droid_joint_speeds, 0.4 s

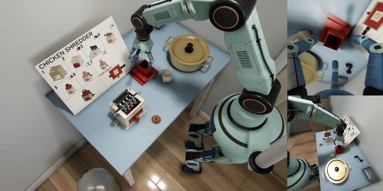R joints 20 23 98 4 52 15, 465 -170 140, 1 1 -100, 79 -61 0, 84, tips 0 -50 146, 43 25 147, -43 25 147. Torso joints 280. Base. Camera 318 470 961, 11 -47 -88, -98 -21 0

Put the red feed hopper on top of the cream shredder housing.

[0.04, 0.08, 0.02, -0.01, -0.09, -0.17, 0.41, 0.000, 0.000, 0.000, 0.000, 0.000, 0.000, 0.000, 0.000, 0.000, 0.000, 0.000, 0.000, 0.000]
